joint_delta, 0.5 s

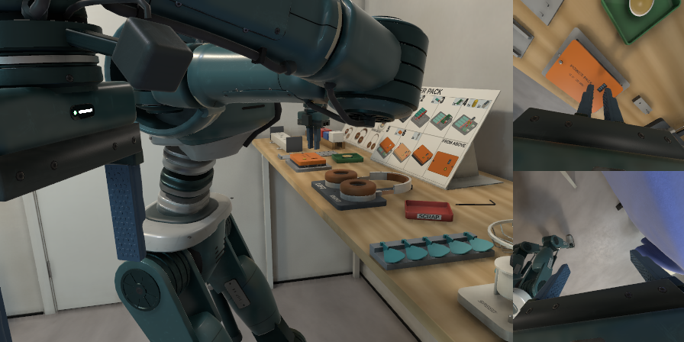R joints 88 18 73 113 85 107 48, 164 -571 1075, 0 0 -100, 0 -100 0, 110. L joints 50 123 -89 95 111 -57 23, 132 661 927, 0 0 -100, 85 -53 0, 18. Torso joints 421. Base. Camera 340 -756 1200, -28 93 -24, 96 28 -4

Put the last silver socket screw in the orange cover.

L466473591655402498523500
